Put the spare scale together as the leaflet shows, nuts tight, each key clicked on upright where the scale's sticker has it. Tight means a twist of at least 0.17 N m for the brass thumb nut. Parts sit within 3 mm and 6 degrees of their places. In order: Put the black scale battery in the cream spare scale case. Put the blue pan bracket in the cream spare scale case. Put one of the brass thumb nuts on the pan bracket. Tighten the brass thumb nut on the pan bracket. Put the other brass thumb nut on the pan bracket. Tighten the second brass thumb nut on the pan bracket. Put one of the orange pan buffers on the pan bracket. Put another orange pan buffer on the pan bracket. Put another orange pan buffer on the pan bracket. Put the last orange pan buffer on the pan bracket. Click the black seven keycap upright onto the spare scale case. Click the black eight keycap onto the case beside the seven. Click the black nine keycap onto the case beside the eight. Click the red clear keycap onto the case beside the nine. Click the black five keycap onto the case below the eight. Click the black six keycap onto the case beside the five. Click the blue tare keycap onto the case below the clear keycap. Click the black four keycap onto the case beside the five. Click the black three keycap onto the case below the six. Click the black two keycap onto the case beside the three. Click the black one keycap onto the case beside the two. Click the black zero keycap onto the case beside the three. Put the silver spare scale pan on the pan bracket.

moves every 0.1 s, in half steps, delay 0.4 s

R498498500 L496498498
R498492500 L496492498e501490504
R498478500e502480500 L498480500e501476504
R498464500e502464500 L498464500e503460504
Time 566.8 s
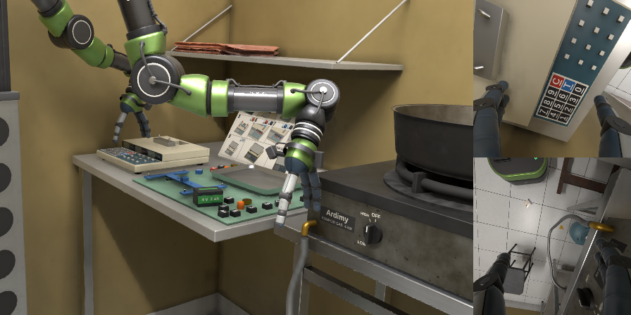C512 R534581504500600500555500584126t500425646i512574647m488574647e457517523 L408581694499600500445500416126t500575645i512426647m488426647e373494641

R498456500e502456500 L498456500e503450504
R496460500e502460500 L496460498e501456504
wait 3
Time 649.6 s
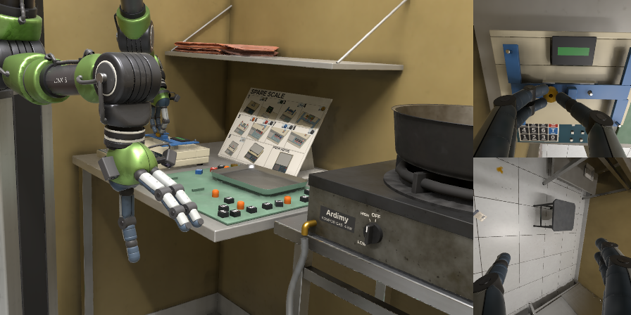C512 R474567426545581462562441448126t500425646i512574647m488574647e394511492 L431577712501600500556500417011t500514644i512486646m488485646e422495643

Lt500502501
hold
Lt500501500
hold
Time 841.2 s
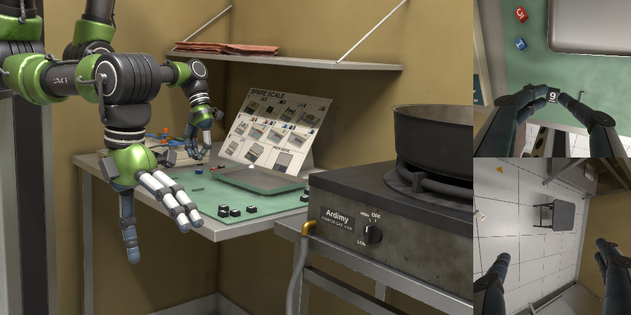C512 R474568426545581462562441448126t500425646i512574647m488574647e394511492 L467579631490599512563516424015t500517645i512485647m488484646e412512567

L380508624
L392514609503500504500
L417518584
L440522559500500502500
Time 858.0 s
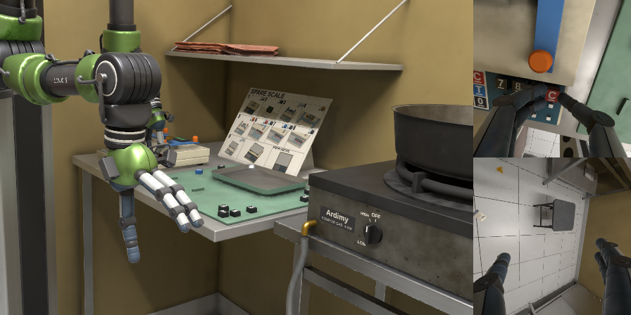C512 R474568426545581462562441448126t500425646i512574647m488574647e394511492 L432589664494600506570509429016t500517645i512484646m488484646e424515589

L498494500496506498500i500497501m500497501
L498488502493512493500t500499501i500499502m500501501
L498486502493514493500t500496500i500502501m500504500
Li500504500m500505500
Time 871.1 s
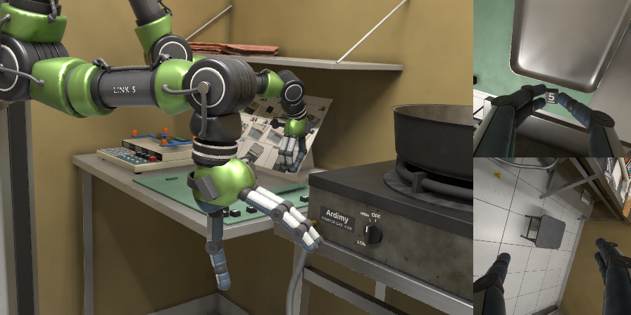C512 R511567410553581475573441465126t500425646i512574647m488574647e419511453 L540582611496600492556509582016t500516645i512483646m488483646e456508566

L395504551498384502500
L395506549498384502500
L393508549496382501500
L393506553496384501500
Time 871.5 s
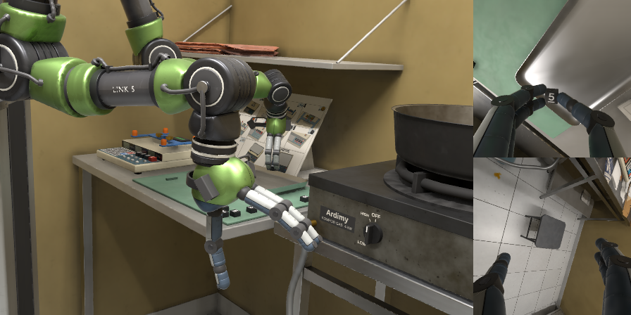C512 R511567410553581475573441465126t500425646i512574647m488574647e419511453 L525582618501599489507511599016t500516645i512483646m488483646e449510566

L392502555496384500500
L393502551496384500500
L392502545496384498500
L390504545497384496500
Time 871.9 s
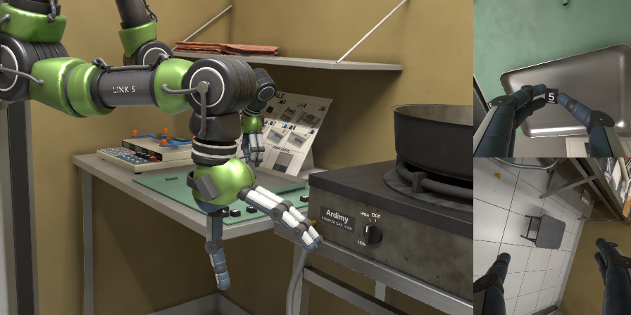C512 R511567410553581475573441465126t500425646i512574647m488574647e419511453 L510583625507599490455512588016t500516645i512483646m488483646e446511567

L389506547497384494500
L389506549499384494500
L391504549499384494500
L391504547501384492500
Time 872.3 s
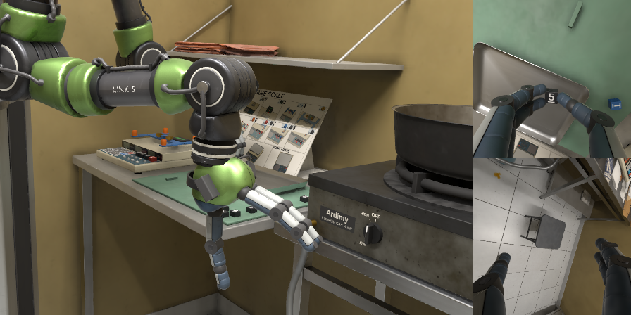C512 R511567410553581475573441465126t500425646i512574647m488574647e419511453 L494583633514599494412515545016t500516645i512483646m488483646e442511569

L392504545503384492500
L394504545505384493500
L394504545505386495500
L395502547504386497500
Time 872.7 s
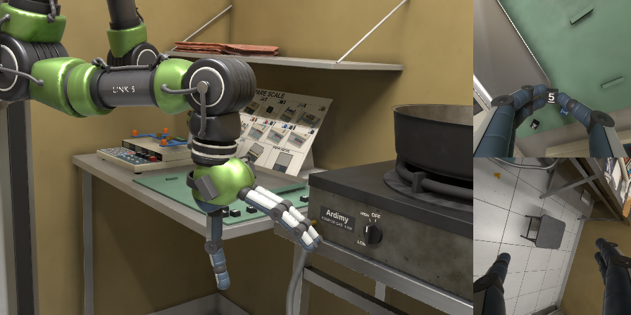C512 R511567410553581475573441465126t500425646i512574647m488574647e419511453 L477584641519598503403520485016t500516645i512483646m488483646e436512571

L395500549504384499500
L397496552502384500500
L395494553498384500500
L390492559492384501500
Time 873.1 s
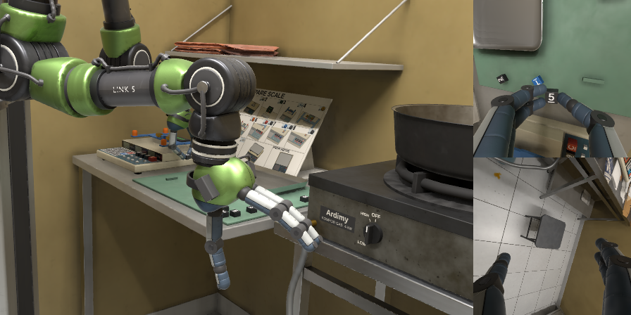C512 R511567410553581475573441465126t500425646i512574647m488574647e419511453 L460584649518597517431524432016t500516645i512483646m488483646e431512571

L386492560486386498500
L388494559480394498500
L395498551478404495500
L416504540479422493500
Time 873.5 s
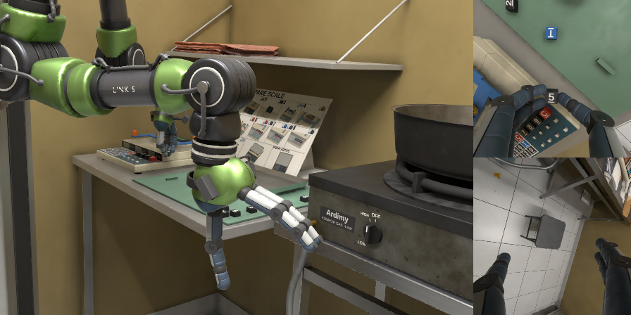C512 R511567410553581475573441465126t500425646i512574647m488574647e419511453 L443584657505597525483526405016t500516645i512483646m488483646e428512575

L438510527483442494500
L462516513489464495500
L481518506494480497500
L494516501
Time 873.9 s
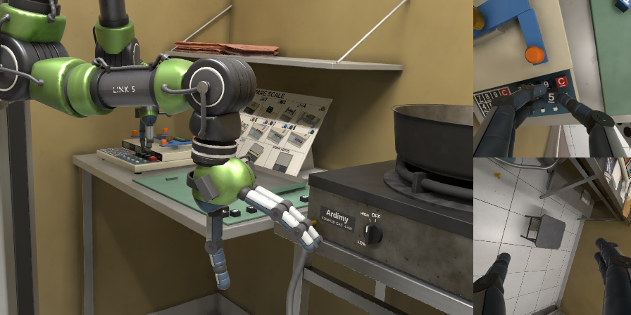C512 R511567410553581475573441465126t500425646i512574647m488574647e419511453 L426583666494599516538517409016t500516645i512483646m488483646e423508587

L500514500
L502510500
L502508500
hold
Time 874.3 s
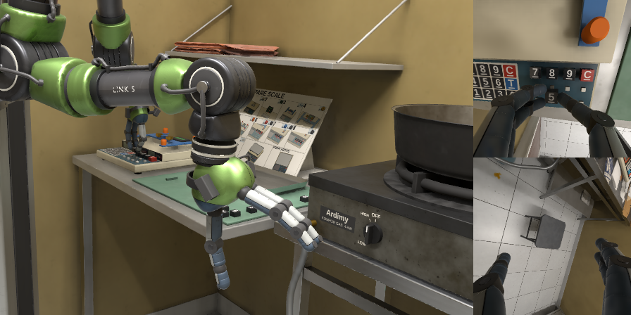C512 R511567410553581475573441465126t500425646i512574647m488574647e419511453 L417585670494600507561509421016t500516645i512483646m488483646e419504595

hold
hold
L502500496
hold
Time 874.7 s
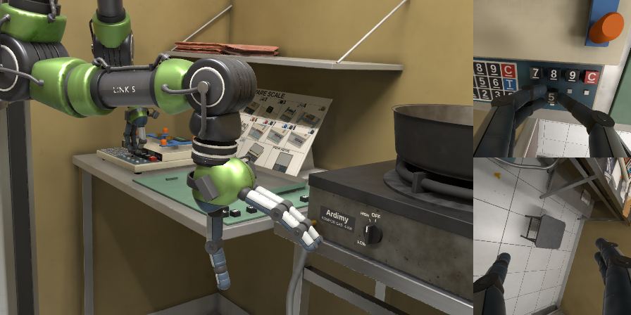C512 R511567410553581475573441465126t500425646i512574647m488574647e419511453 L417587670494600507562509422016t500516645i512483646m488484646e418503597

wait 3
L504500497
Lt500493497m500504499
hold
hold
L504498497
Lt500496499i500504499m500503500
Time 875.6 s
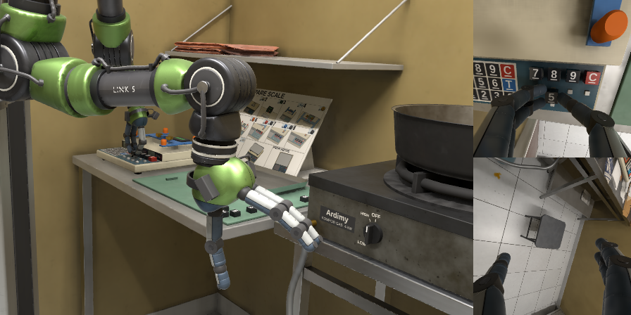C512 R511567410553581475573441465126t500425646i512574647m488574647e419511453 L417588670494600507562509422016t500516645i512483646m488483646e418503597

hold
L502500496
L504504497
L506508497
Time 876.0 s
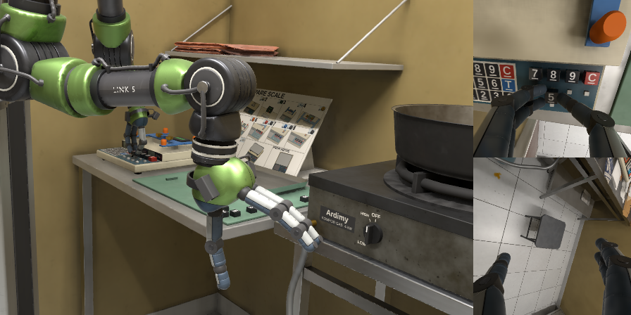C512 R511567410553581475573441465126t500425646i512574647m488574647e419511453 L417588670494600507562509422015t500515644i512483646m488483646e418503597

L508510499500502500500
hold
hold
hold
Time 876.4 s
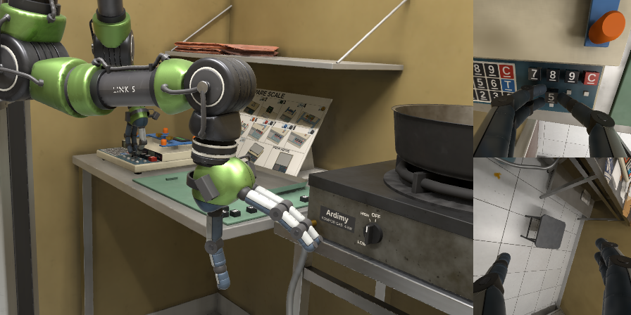C512 R511567410553581475573441465126t500425646i512574647m488574647e419511453 L417588670494600507562509422016t500516645i512483646m488483647e418503597

hold
Lt500497499i500503499m500503499
Lt500499500i500501500m500501500
Lt500501500i500499500m500499500
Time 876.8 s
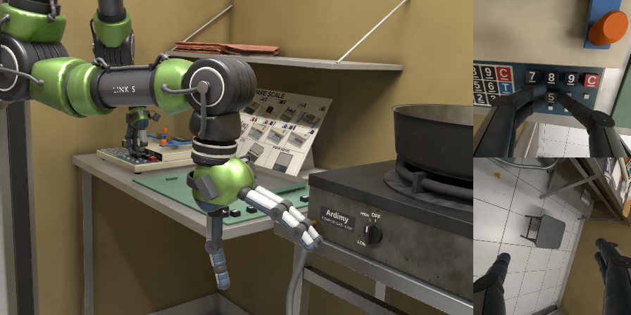C512 R511567410553581475573441465126t500425646i512574647m488574647e419511453 L418589670495600506562508422016t500516645i512483646m488483647e419502598

Lt500502500i500498500m500498500
Lt500502500i500498500m500497500
Li500498500
Lt500502500i500499500
L504496497t500502500
L504490499
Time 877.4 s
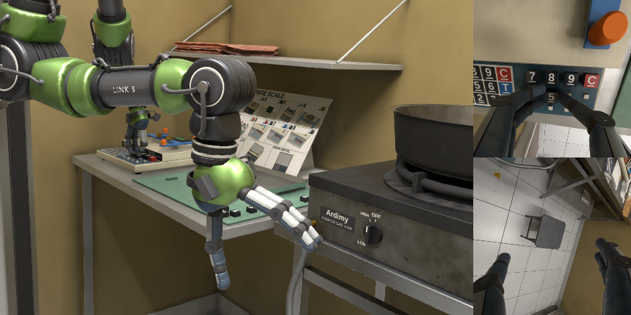C512 R511567410553581475573441465126t500425646i512574647m488574647e419511453 L418589670495600506562508422019t500518645i512481646m488482647e419502598

L504486500496494498500t500502501
L502486500493490495500t500497501i500504500m500505500
L500488500i500505500m500506499
L500492500497494496500t500495500m500506500
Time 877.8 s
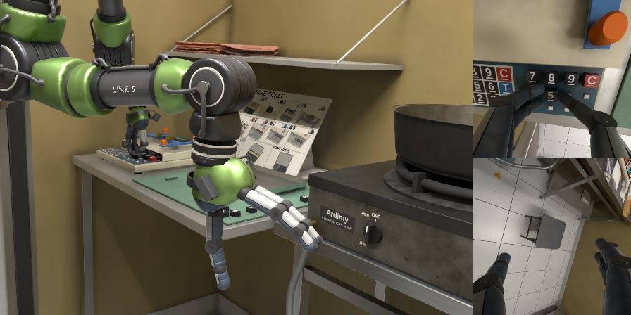C512 R511567410553581475573441465126t500425646i512574647m488574647e419511453 L418589670495600506562508422023t500520645i512480647m488480647e419502598

L502496498t500494500i500505500m500506500
L502502496t500494500i500505500m500505500
L504504497t500498500i500501500m500501500
L504506497t500495498i500504499m500504499
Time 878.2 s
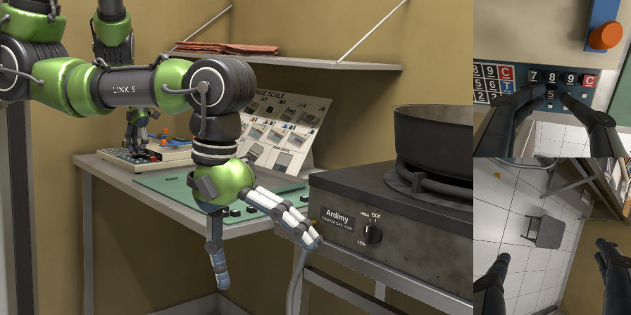C512 R511567410553581475573441465126t500425646i512574647m488574647e419511453 L418587671496600504565505424017t500518646i512483647m488484647e418501600

L502506496t500499500i500502500m500501500
L502504496
hold
hold
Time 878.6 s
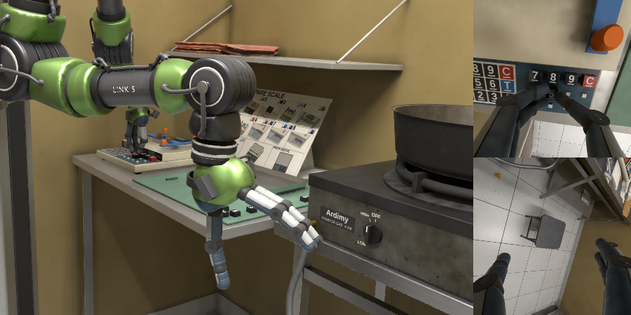C512 R511567410553581475573441465126t500425646i512574647m488574647e419511453 L418587671497600503565504424008t500513646i512487647m488488647e418501600

hold
L502502496500504500500
L502502496500508500500
L502502496500512500500
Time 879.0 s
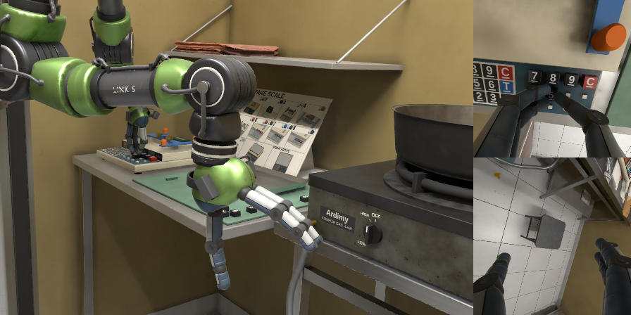C512 R511567410553581475573441465126t500425646i512574647m488574647e419511453 L418588671497600503565504424005t500511646i512489647m488490646e418501600

L502502496500512500500
L502500496500510500500
hold
hold
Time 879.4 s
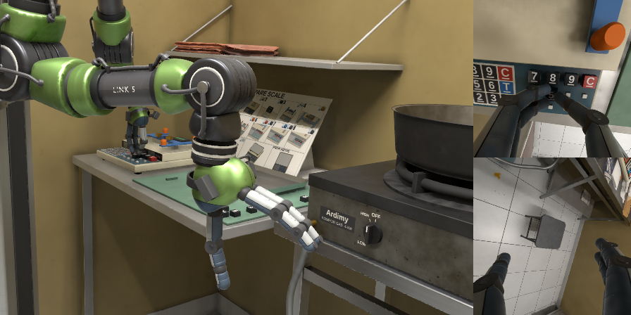C512 R511567410553581475573441465126t500425646i512574647m488574647e419511453 L418588671497600504563504422005t500511646i512489647m488490646e418501600

Lm500498501
hold
Lt500500499
hold
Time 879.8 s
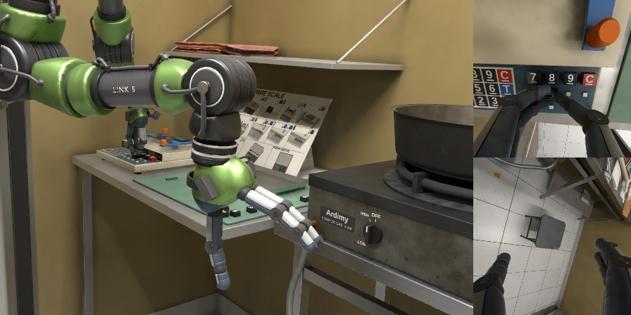C512 R511567410553581475573441465126t500425646i512574647m488574647e419511453 L418588671498600504560504420005t500512646i512489647m488490646e418501601

hold
hold
Lt500500501
hold
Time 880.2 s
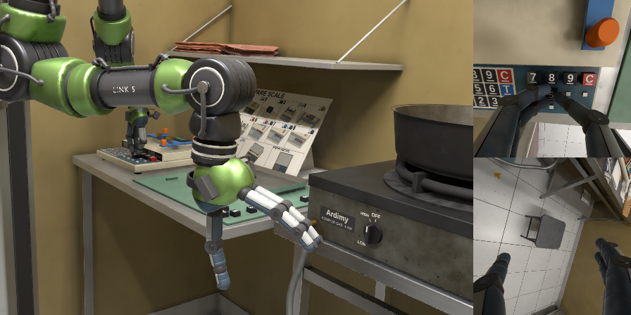C512 R511567410553581475573441465126t500425646i512574647m488574647e419511453 L418588671498600504560504420005t500511645i512489647m488490646e418501601

L502502496m500498501
L502506496
L502508496
L503510494
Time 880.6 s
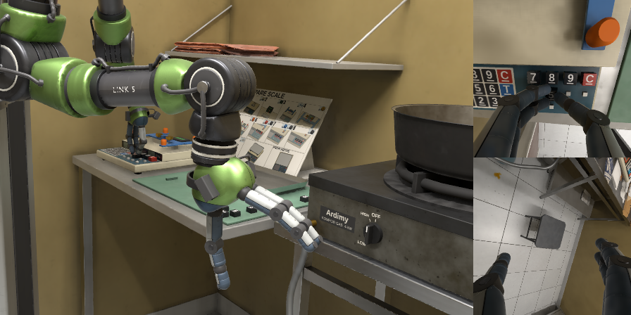C512 R511567410553581475573441465126t500425646i512574647m488574647e419511453 L418588671498600504560504420005t500511645i512489647m488490646e418500601

L503512494t500501500
L505514495
L505516495498502500500
Lm500497502
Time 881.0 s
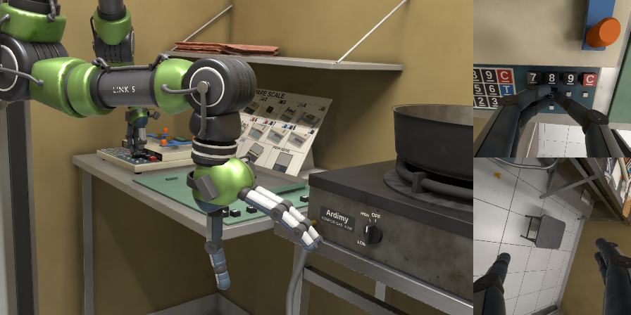C512 R511567410553581475573441465126t500425646i512574647m488574647e419511453 L418588671498600504560504420005t500511646i512489647m488490646e418500601

hold
hold
hold
L505506493t500503500i500495502m500491503
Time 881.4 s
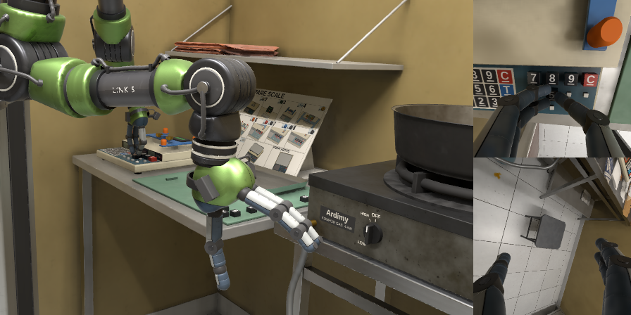C512 R511567409553581475573441465126t500425646i512574647m488574647e419511453 L418588671498600504559505420005t500512646i512490646m488491646e418500602

L507496493t500505500i500493502m500489503
L511486489500504502500t500513499i500484501m500480502
L518476484506510503500t500510500i500483501m500479502
L537474462513526506500t500506500i500489500m500485500
L561478433521546509500i500498500m500500499
L587488398527572509500i500503500m500506499
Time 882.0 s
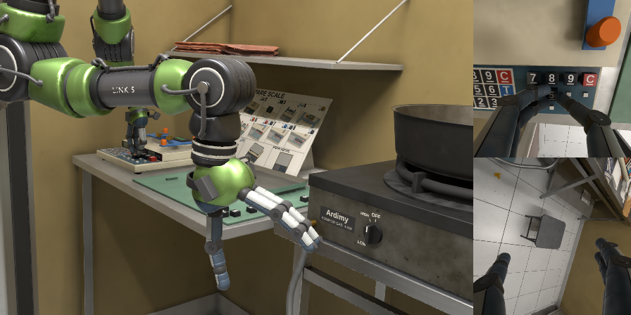C512 R511567410553581475573441465126t500425646i512574647m488574647e419511453 L418588671498600503559504419012t500516646i512487646m488488646e418501601

L606498374527592507500
L612514359524606505500
L611524353516614504500
L607530352508616503500
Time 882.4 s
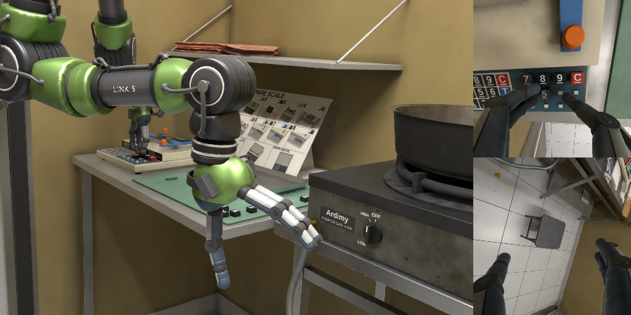C512 R511567410553581475573441465126t500425646i512574647m488574647e419511453 L424585666496599511546512412034t500524645i512474647m488472647e423508586

L603528352501618504500
L601520351498618504500
L599510353495618505500
L599504353495616507500
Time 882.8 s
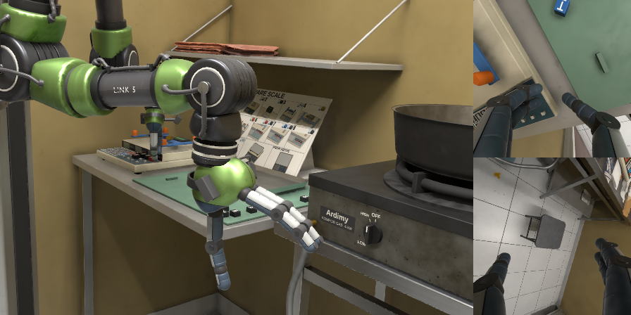C512 R511567409553581475573441465126t500425646i512574647m488574647e419511453 L441587645503597524493524403030t500524645i512477647m488477647e425514562

L597502353497616510500
L599504355497616510500
L600506357499618510500
L603504356499618512500
